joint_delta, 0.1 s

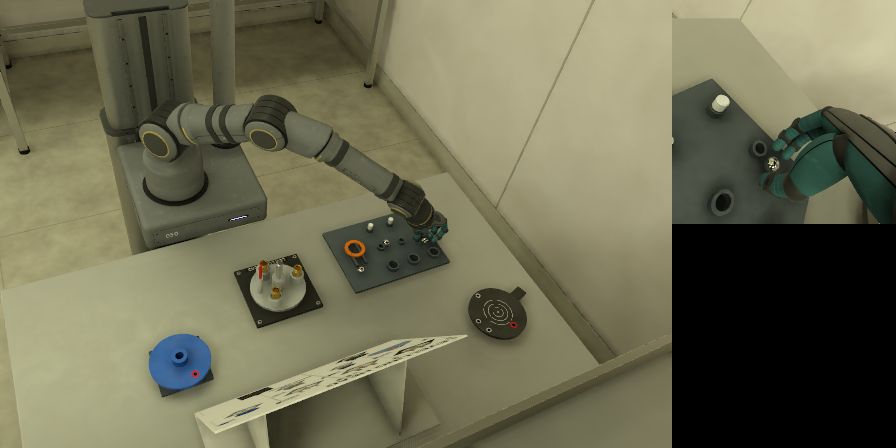R joints -42 56 13 62 25 37 -61, 391 502 26, 0 0 -100, -1 100 0, 26, tips 13 20 104, 20 59 105, 5 59 105. Torso joints 539. Base. Camera 1074 -185 1085, -56 36 -75, 42 90 12

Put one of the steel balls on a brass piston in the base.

R501504502500500495497499t499501500i500501501m500500500 B500500500
